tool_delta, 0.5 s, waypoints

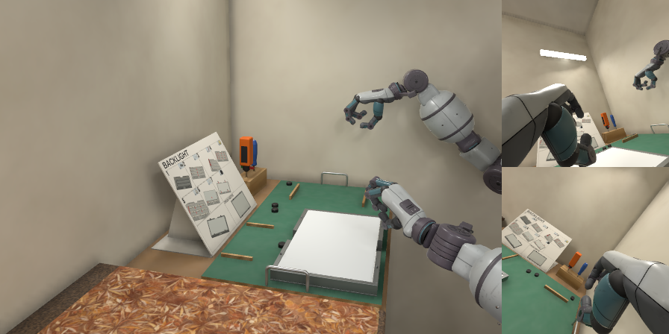R 380 326 1640, -36 93 8, -90 -37 21, 6, tips 24 39 133, 26 77 136, 9 54 93. L 324 445 1143, -35 43 83, 43 86 -26, 22, tips 24 -29 133, 25 -89 136, 8 -54 93. Base. Camera 599, 0 28 96, 100 1 0

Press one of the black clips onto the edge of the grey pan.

R500500500t500500500i500499500m500500500 L423466569445514539493t500495500i501507499m500500499 B500500500
